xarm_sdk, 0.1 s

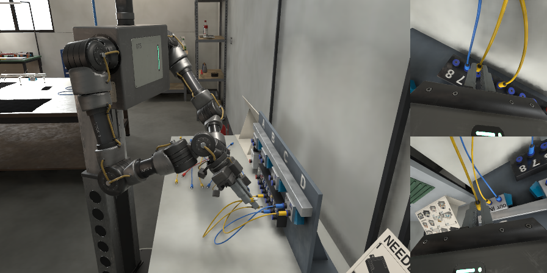R 574 -248 226, 66 0 -75, 0 100 0, 11. L 568 -45 70, 67 2 -74, -35 89 -29, 11. Base. Camera 716 -1030 731, -31 88 -37, 94 33 0
right.set_servo_cartesian([573.9, -248.3, 226.3, -179.8, 41.3, 179.9])
right.set_gripper_position(86)
left.set_servo_cartesian([568.0, -45.1, 70.3, -158.4, 37.3, -145.0])
left.set_gripper_position(87)
base.move(0.0, 0.0, 0.0)

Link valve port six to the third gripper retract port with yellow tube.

right.set_servo_cartesian([573.8, -247.6, 226.5, -179.7, 41.3, 180.0])
right.set_gripper_position(0)
left.set_servo_cartesian([568.1, -44.5, 70.4, -158.4, 37.3, -145.0])
left.set_gripper_position(2)
base.move(0.2, 0.0, 0.0)
